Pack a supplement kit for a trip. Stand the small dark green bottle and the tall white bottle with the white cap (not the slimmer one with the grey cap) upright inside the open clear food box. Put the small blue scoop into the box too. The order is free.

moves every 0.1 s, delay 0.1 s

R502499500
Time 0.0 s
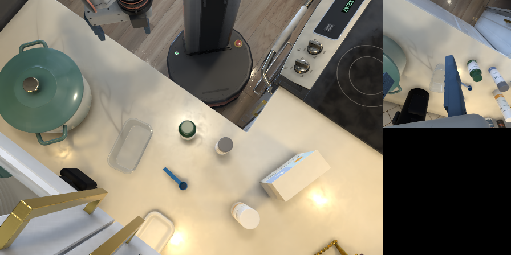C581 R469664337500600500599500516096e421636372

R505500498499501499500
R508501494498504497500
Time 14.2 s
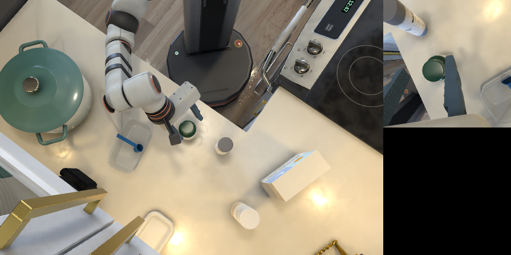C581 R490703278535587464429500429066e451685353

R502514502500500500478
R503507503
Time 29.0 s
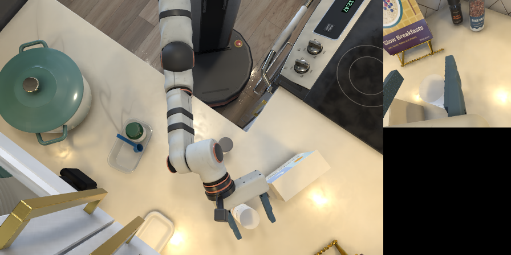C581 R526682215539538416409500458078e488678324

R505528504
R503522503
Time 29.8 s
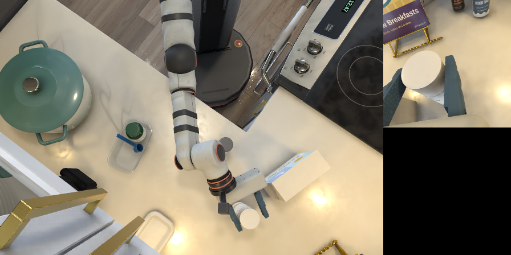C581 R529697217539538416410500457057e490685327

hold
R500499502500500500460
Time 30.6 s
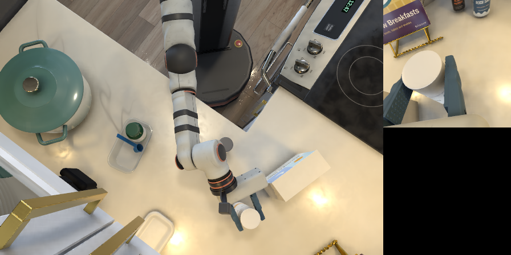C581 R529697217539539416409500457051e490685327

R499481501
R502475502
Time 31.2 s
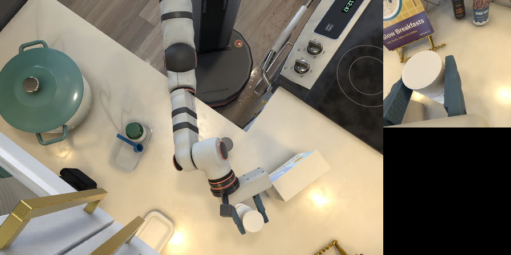C581 R529687217539539416409500458051e490681325

hold
R491498502500503499500
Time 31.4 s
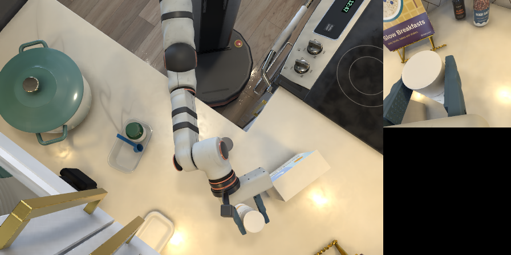C581 R529686217539539416409500457051e490681325

R479496503501506498500
R464494505502509496500
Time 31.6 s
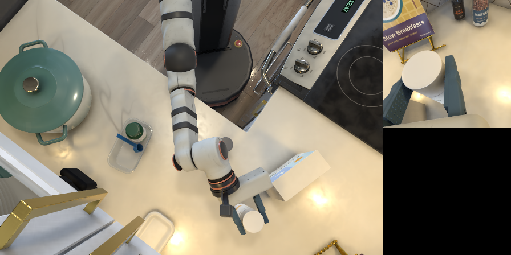C581 R526686217537538415408501460051e488683326

R452493507502513495500
R447492509502515495500
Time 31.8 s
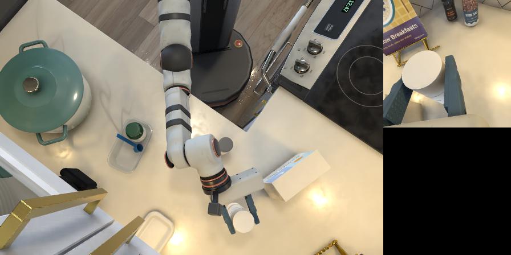C581 R520685218534539414406504465051e485685326

R446492512502515495500
R446492515501515496500
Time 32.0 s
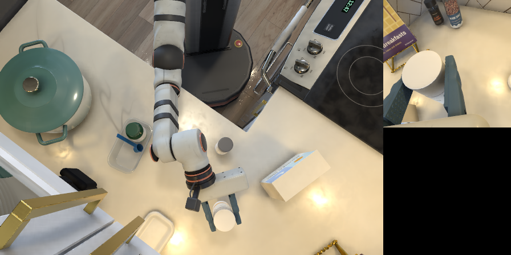C581 R508683219526539411403508476051e480688328

R447492517500515497500
R447491520500514498500
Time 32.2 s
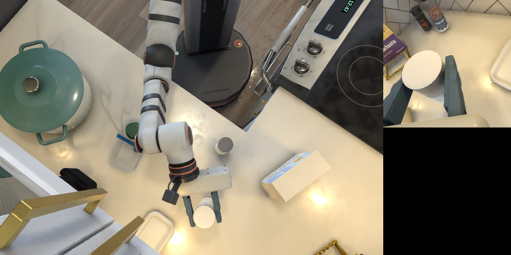C581 R496681223517539409402512487051e474691330

R448490522500514499500
R449490525500513500500
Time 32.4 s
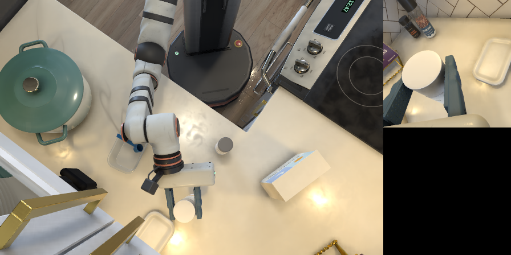C581 R484680227508538408401514497051e467693333

R450490528500513500500
R452489531500512501500
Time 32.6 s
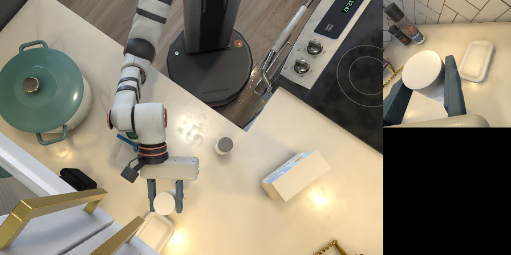C581 R472678232500538408401514506051e459694337

R454488533500511503500
R456488535500511505500
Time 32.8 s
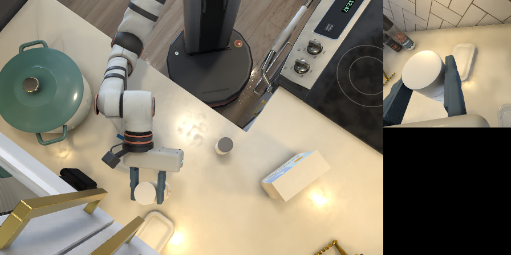C581 R462675239491538408402514515051e450693342

R459490537500510506500
R466497537501507506500
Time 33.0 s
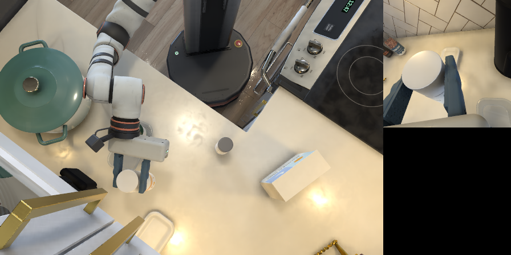C581 R452673246483537409403511523051e441690348

R474504535503505507500
R484506525503503506500
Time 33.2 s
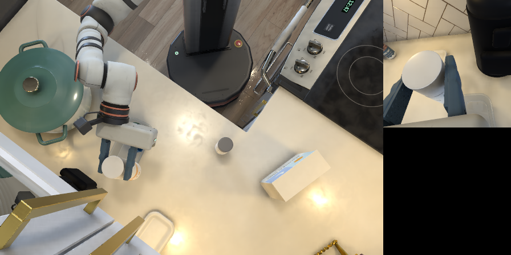C581 R444672255476536410404506528051e431683357

R493505515502502503500
R499503507502501501500
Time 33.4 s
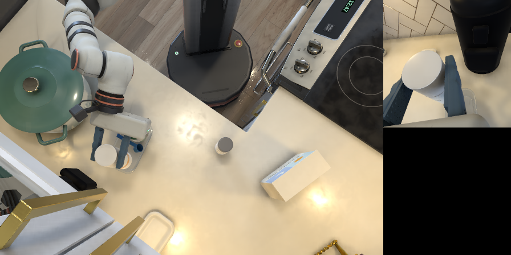C581 R440674261472537411405501530051e425675364

R501501502
hold
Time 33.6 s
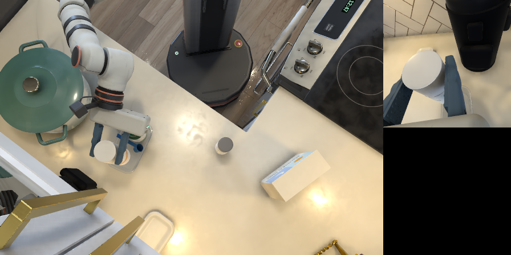C581 R440675262471538412405500531051e424672366

hold
hold
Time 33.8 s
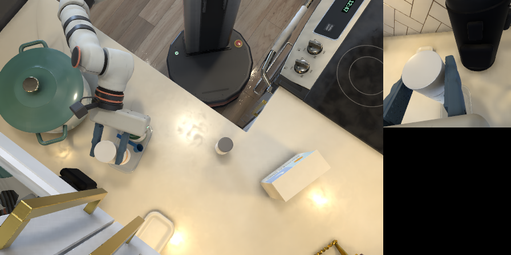C581 R439675262471538412405500531051e424672366

hold
R502499500
R502499499
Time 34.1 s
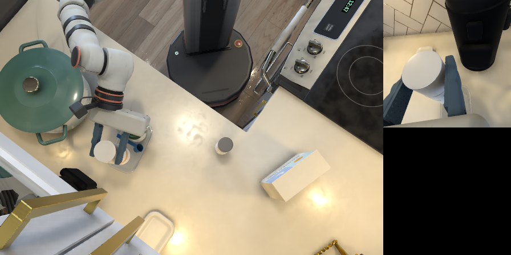C581 R439675262471538412405500531051e424672366

hold
hold
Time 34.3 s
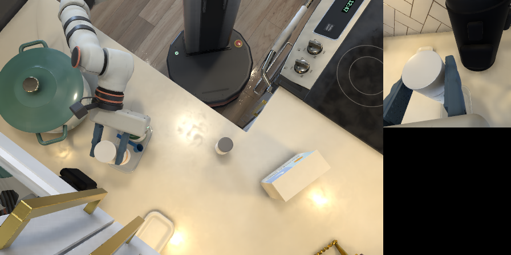C581 R440675262471538412405500531051e424673365

hold
R500505501
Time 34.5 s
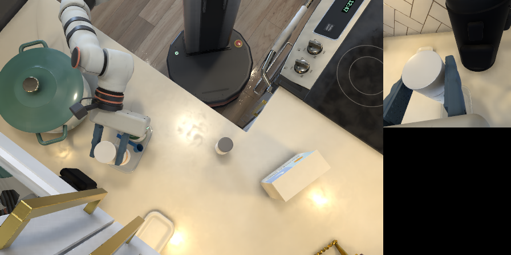C581 R439675262471538412405500531051e424673365

R499513501
R499520500
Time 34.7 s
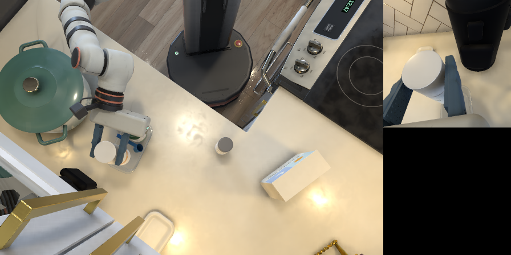C581 R439677262471538412405500531051e424672367

R500524500
R501526500
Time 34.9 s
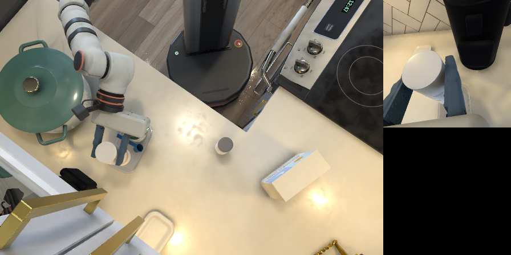C581 R439680262471538412405500531051e424672367

R501526501
R501522501
